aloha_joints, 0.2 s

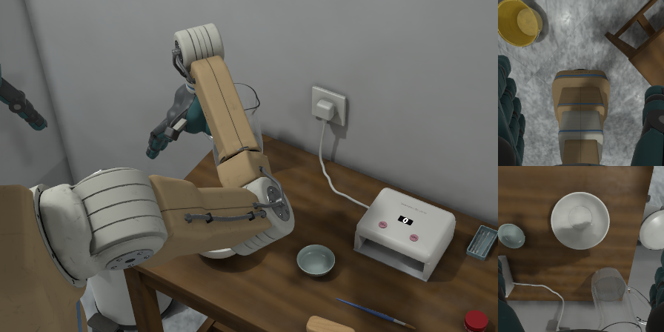R joints 27 37 90 -141 115 143, 520 -419 267, 0 0 -100, 71 71 0, 156, tips 0 -112 171, 43 108 174, 14 108 174, -14 108 174, -43 108 174. L joints 63 -9 58 4 -116 115, 621 -9 352, 0 0 -100, 0 -100 0, 156, tips 0 97 180, 43 -93 183, 14 -93 183, -14 -93 183, -43 -93 183. Torso joints 617. Camera -649 -286 1388, 70 -13 -70, -22 -98 -4
[1.096, -0.162, 1.015, 0.075, -2.026, 2.014, 1.00, 0.000, 0.097, 0.180, 0.043, -0.093, 0.183, 0.014, -0.093, 0.183, -0.014, -0.093, 0.183, -0.043, -0.093, 0.183, 0.463, 0.651, 1.572, -2.458, 2.003, 2.502, 1.00, 0.000, -0.112, 0.171, 0.043, 0.108, 0.174, 0.014, 0.108, 0.174, -0.014, 0.108, 0.174, -0.043, 0.108, 0.174, 0.617]

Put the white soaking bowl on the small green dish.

[1.099, -0.161, 1.023, 0.076, -2.034, 2.016, 1.00, 0.000, 0.097, 0.180, 0.043, -0.093, 0.183, 0.014, -0.093, 0.183, -0.014, -0.093, 0.183, -0.043, -0.093, 0.183, 0.465, 0.655, 1.580, -2.452, 2.007, 2.508, 1.00, 0.000, -0.112, 0.171, 0.043, 0.108, 0.174, 0.014, 0.108, 0.174, -0.014, 0.108, 0.174, -0.043, 0.108, 0.174, 0.593]
